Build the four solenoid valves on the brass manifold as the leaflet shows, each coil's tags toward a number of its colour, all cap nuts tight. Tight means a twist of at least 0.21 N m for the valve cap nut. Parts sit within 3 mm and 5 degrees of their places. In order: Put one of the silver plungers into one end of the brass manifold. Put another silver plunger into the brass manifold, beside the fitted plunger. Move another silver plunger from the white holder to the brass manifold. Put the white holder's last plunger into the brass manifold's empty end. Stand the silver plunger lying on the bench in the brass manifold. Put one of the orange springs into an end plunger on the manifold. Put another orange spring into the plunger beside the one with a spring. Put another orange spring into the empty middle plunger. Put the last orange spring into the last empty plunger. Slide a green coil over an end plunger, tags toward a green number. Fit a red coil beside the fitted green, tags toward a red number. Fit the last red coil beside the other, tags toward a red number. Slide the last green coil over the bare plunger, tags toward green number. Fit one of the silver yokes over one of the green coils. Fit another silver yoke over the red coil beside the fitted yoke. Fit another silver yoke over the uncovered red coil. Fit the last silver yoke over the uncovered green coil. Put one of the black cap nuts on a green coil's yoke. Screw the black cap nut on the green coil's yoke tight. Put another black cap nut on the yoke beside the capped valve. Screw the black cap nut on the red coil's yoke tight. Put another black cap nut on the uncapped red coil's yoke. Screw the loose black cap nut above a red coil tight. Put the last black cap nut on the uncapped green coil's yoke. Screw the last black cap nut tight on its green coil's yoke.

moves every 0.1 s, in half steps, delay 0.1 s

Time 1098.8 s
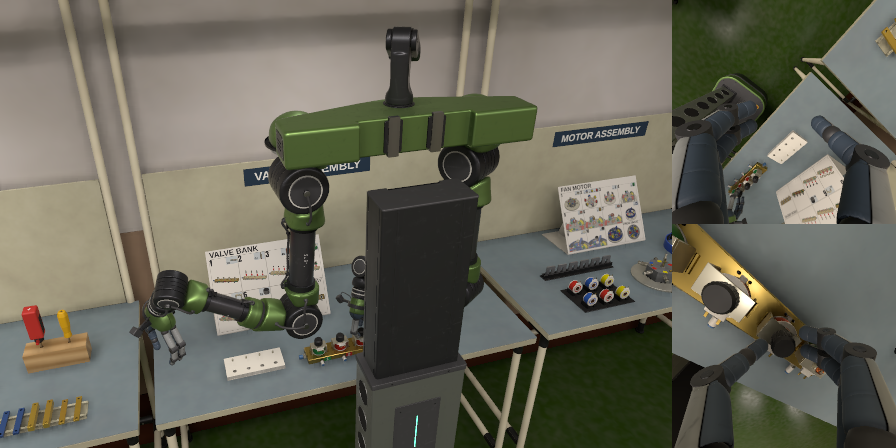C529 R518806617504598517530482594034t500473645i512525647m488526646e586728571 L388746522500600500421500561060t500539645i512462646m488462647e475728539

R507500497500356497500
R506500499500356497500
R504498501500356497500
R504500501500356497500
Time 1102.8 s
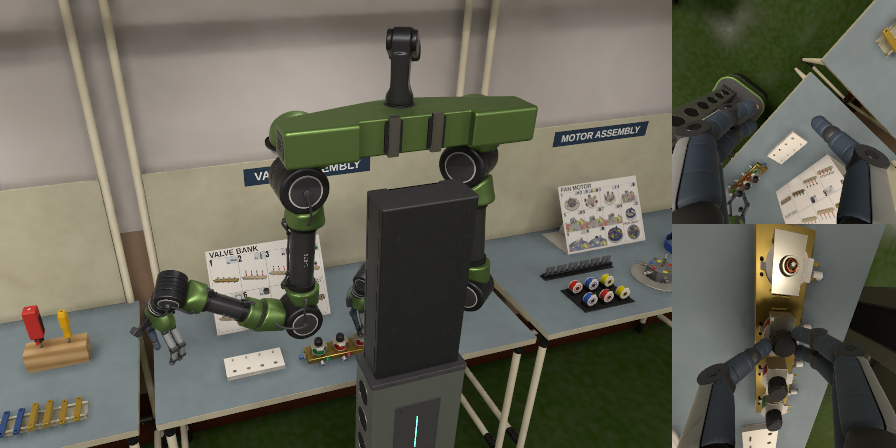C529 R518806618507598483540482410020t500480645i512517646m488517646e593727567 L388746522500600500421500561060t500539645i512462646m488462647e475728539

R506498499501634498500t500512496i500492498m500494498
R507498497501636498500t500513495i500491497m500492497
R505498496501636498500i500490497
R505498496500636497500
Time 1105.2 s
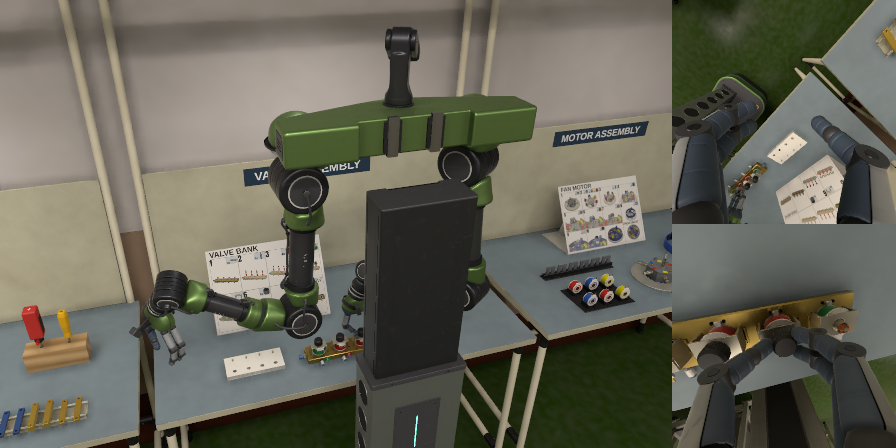C529 R518807617518598502597482516019t500480645i512516647m488517646e590728567 L388746522500600500421500561060t500539645i512462646m488462647e474728539

R503498502503614502500
R503498502503574502500
hold
hold
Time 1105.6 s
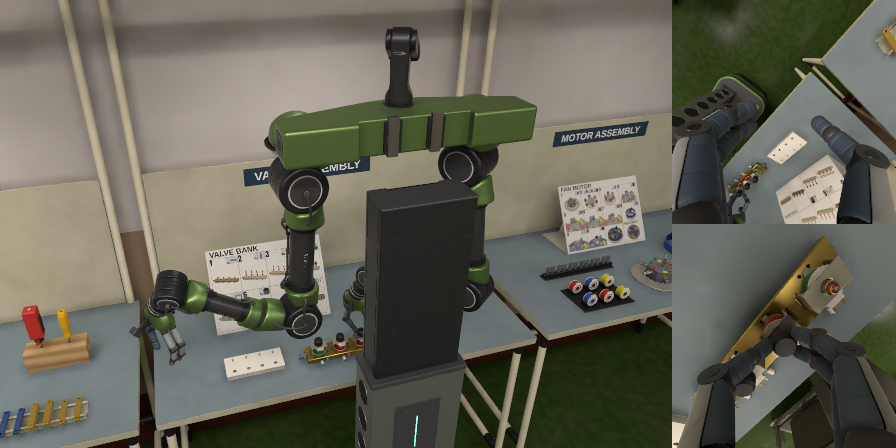C529 R518807618515598491588482456019t500480645i512516647m488516646e593727566 L388746522500600500421500561060t500539645i512462646m488462647e475728539

hold
hold
R503496500500476500500t500508498i500494498m500495499
R503496500500448500500t500502500i500499500m500499500
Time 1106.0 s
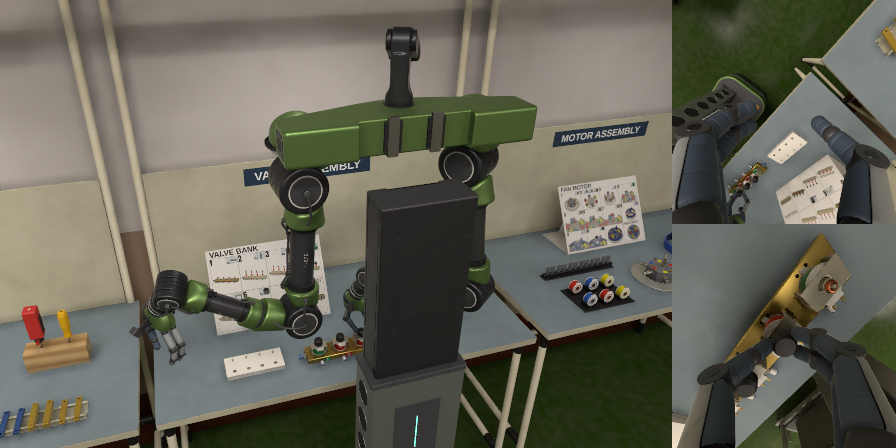C529 R518807618515598492588483456019t500480645i512516647m488516646e593727566 L388746522500600500421500561060t500539645i512462646m488462647e475728539

R502494497500412500500t500499500i500501500m500501500
R503494495500384500500t500498500i500502500m500503500
R503496495499366502500t500498499i500504499m500504499
R501498496499358502500t500496499i500507500m500506500
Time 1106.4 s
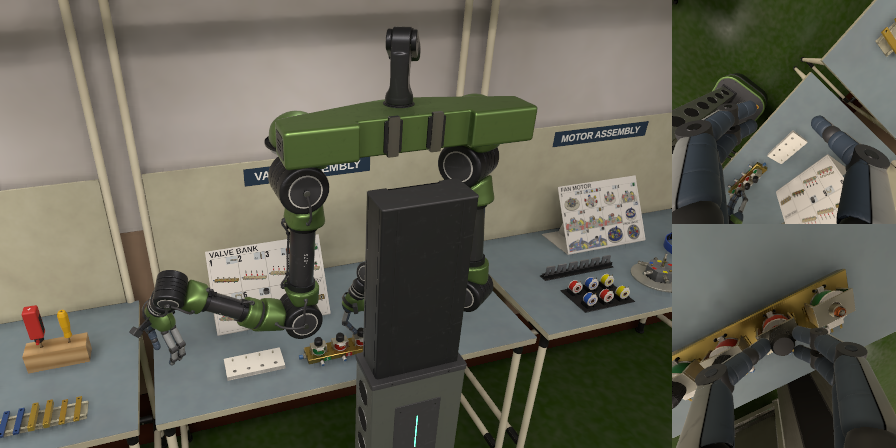C529 R519806617518598501598482509024t500476646i512518647m488518646e592727566 L388746522500600500421500561060t500539645i512462646m488462647e475728539

R501498496499356502500t500496500i500507500m500506501
R502498497499356502500t500496500
R502498497499356502500t500499501
R503500500499354502500m500502500
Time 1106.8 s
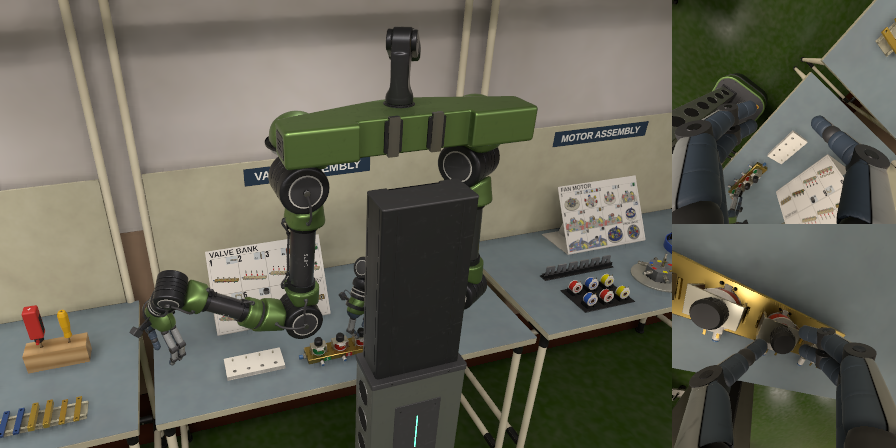C529 R519806617508598516546482587035t500472645i512525647m488524647e587728569 L388746522500600500421500561060t500539645i512462646m488462647e475728539

R503500500497354500500t500501500
R504500501498356499500
R504498501498356499500
R504498501501356498500
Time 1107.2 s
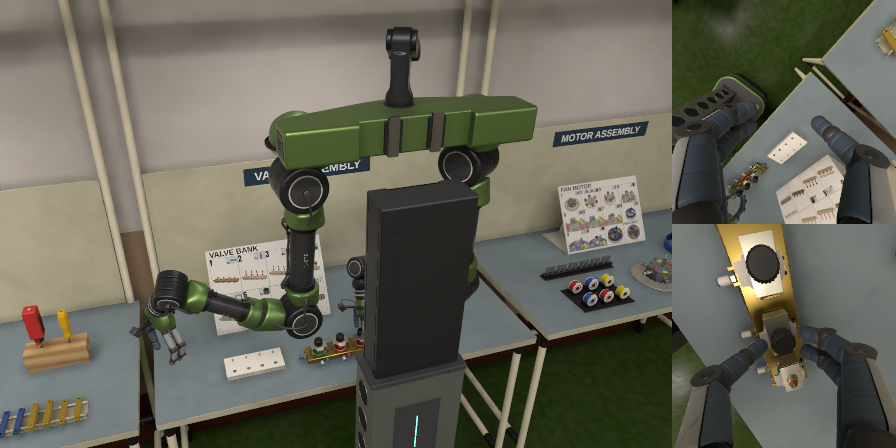C529 R519806617494598517471482594035t500473645i512525647m488526647e584728572 L388746522500600500421500561060t500539645i512462646m488462647e475728539

R503500500501356498500
R506500499501356498500
R504500501498356499500
R504498501498356499500
